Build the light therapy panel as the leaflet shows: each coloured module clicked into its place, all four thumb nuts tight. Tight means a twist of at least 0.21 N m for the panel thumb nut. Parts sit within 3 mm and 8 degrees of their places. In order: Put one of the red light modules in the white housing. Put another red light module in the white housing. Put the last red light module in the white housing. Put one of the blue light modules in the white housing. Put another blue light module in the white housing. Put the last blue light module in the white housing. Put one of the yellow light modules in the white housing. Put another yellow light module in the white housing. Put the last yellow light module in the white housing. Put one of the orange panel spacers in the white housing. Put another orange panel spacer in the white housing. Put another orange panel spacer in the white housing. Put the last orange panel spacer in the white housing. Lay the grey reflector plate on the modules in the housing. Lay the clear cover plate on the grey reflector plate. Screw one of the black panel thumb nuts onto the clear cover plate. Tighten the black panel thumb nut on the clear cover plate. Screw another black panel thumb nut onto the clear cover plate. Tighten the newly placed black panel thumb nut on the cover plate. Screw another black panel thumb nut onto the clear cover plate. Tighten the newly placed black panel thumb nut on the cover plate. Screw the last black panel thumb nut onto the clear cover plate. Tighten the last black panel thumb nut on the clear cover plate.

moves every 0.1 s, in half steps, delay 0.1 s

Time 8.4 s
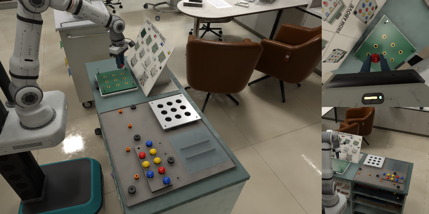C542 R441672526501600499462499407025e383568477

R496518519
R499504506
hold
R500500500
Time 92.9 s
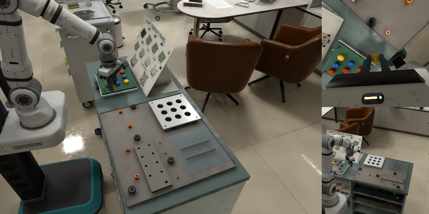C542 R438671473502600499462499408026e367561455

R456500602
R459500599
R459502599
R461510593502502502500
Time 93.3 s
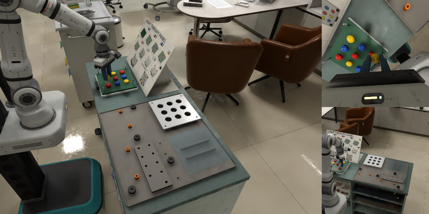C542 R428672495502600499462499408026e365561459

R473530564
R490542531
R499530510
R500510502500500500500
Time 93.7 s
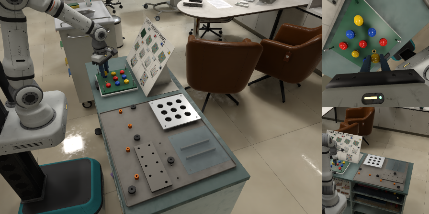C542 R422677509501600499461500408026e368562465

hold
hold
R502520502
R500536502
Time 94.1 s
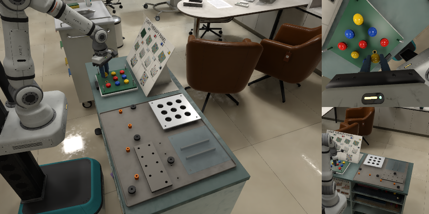C542 R422678509501600499461500408026e369562465

R500536502
R502526502
R502520502
R502518502
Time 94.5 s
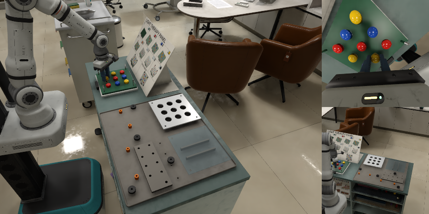C542 R422686510501600499461500408026e374564470

R500522500
R500528500
R500522500
hold
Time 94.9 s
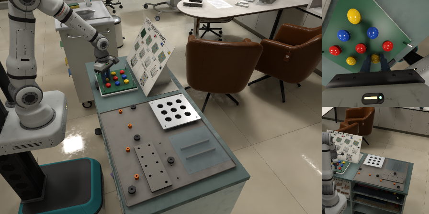C542 R422689510501600499461500408026e375564471

R500506500
R500496502
R500494502
hold
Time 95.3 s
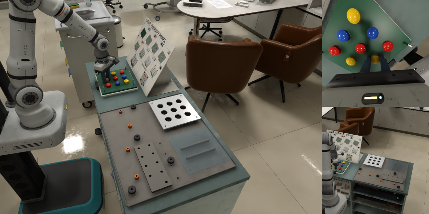C542 R422689510501600499461499408026e375565471

hold
R502502502
R502506500
hold
R502502500500500500514
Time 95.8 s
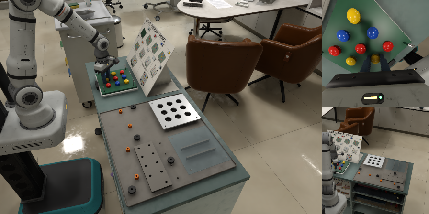C542 R422689510501600499461500408026e376564471

R502500500500500500508
hold
R500500500
hold
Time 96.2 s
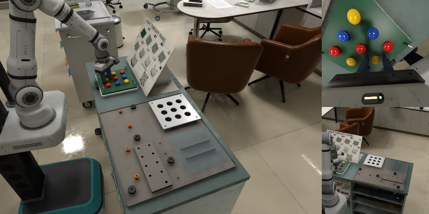C542 R423689510501600499461500408039e376565471

hold
R500496500
R500474498
R501448494
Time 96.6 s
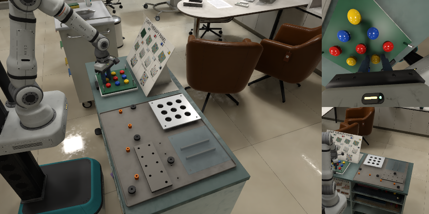C542 R423688510501600499461500408034e375564471

R508426479500496500500
R517422460500494500500
R528450430500490500500
R536484409500486500500
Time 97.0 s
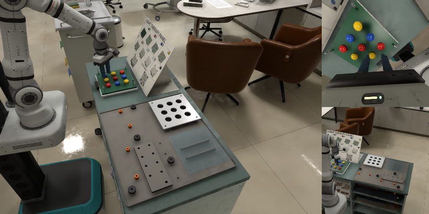C542 R425673503501600500464500407034e368561463

R537500401498486500500
R534504399498486500500
R536506395498486500500
R537506391498484498500
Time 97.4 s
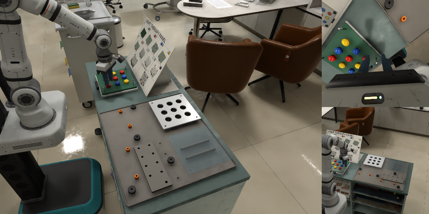C542 R433673481501600500474500403034e366561457

R537506389498484498500
R535506391498486500500
R538510393498486500500
R540514393498484500500
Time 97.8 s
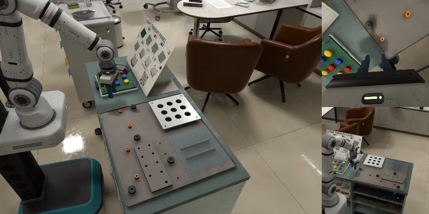C542 R442674458501600500485500401034e368561453

R538510393498484498500
R538506393498486498500
R540504395498486500500
R540504397498484500500
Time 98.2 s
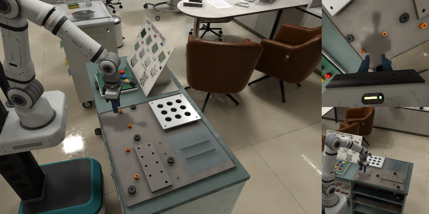C542 R450675434501600500496500400034e376562448

R540504395498484500500
R539506391498486500500
R541508390500486500500
R540508395500484498500
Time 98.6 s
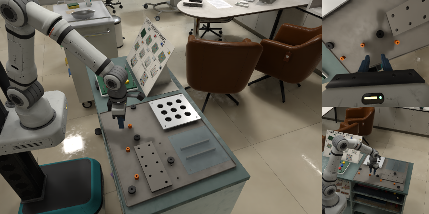C542 R459676411501600500508500400034e386566440

R538506395498484498500
R540504395498486500500
R542506394498486500500
R542506396498484500500
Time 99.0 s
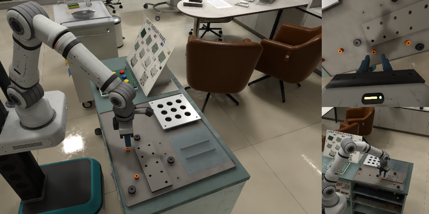C542 R468677388501600501519500402034e395572429

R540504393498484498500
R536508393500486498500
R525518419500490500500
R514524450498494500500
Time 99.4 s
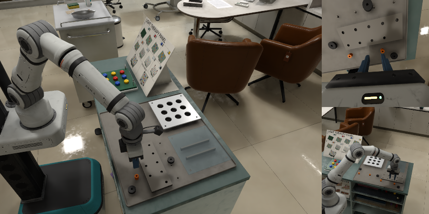C542 R477679366501600501530501405034e405582417

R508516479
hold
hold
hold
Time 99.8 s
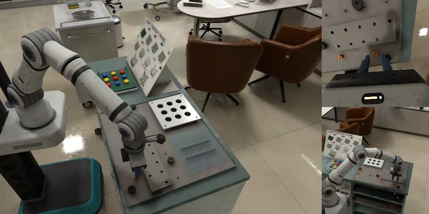C542 R478682361501600500532500405034e408586413

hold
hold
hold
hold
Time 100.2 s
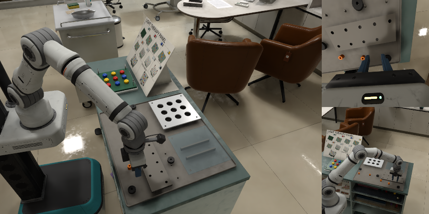C542 R478682362501600500531500405034e408586413

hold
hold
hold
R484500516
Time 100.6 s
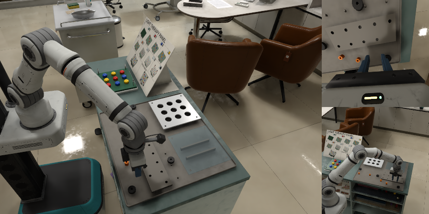C542 R478682362501600500531500405034e408586413

R468500538
R453502558
R446510567
R458524549
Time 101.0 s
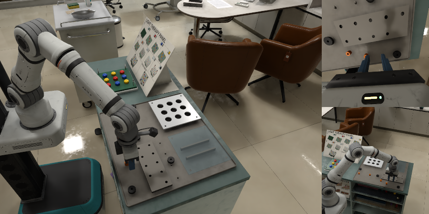C542 R469683373501600500531499405034e401578419

R477534525
R491542507
R498542502
R500528502
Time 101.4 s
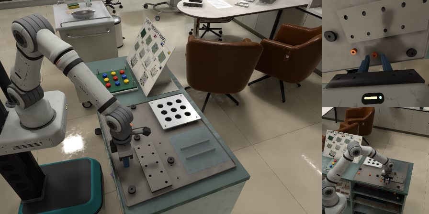C542 R466690376501600500531499405034e401578420

R500514500
R500504500
R500502500
R500500500500500500466
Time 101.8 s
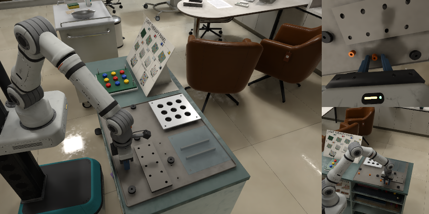C542 R466693376501600500531500405034e403579419

hold
hold
R500500500
hold
hold
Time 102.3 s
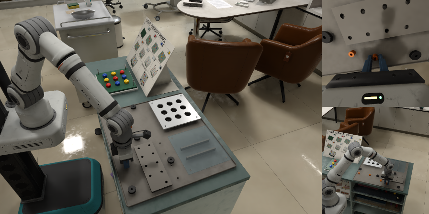C542 R466693376501600500531500405016e403579419

R500496500
R500472502
R501444506
R499418512500498500500
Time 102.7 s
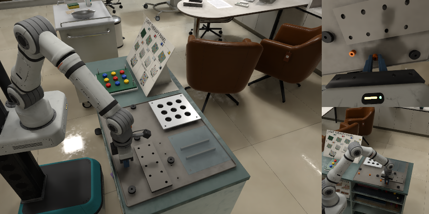C542 R466691376501600500531500405015e402579420

R497408525
R492426553500496500500
R490458584500492500500
R488482600502490500500
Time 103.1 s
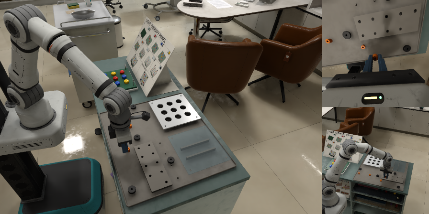C542 R466674382501600500533499406015e394572427

R488494606502492500500
R489500610502492502500
R491504614500492502500
R491500612500492500500
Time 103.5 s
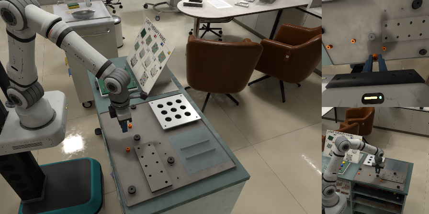C542 R463671405501600500539499408015e387567437

R489492610502490500500
R487492610502490500500
R487498610502492500500
R485502609502492500500
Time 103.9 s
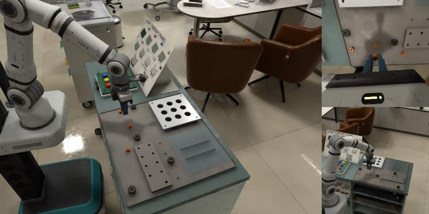C542 R461670430501600499546499411015e382564446

R486502606502490500500
R487502608502490500500
R487500610502492500500
R487496610502492500500
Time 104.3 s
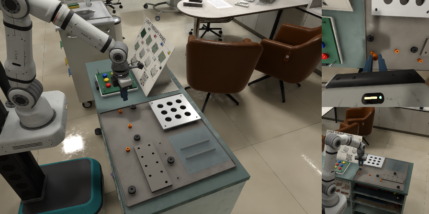C542 R458671453501600500552499414015e379563452

R489496612500490502500
R493498614500490502500
R497500613502492500500
R491502614502492500500
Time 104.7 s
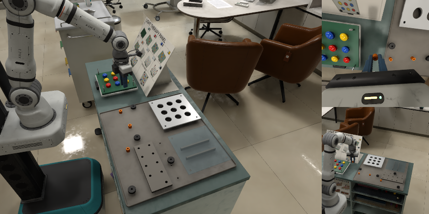C542 R456670478501600499557499418015e379564459

R485502615502490500500
R483502613502490500500
R485500611502492500500
R487502610502492500500
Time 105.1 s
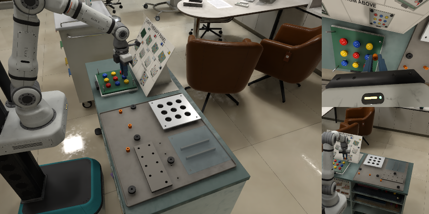C542 R453671502501600500563499422015e382566467

R489504610502492502500
R487504610500492502500
R486504606500490500500
R490502588502492500500
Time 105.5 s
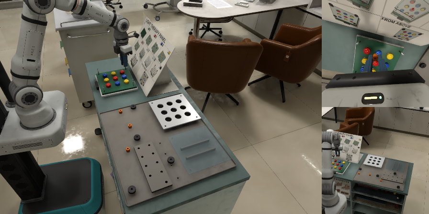C542 R451671526501600500567499426015e385570478

R495498563502496500500
R500496532502498500500
R499498510
hold
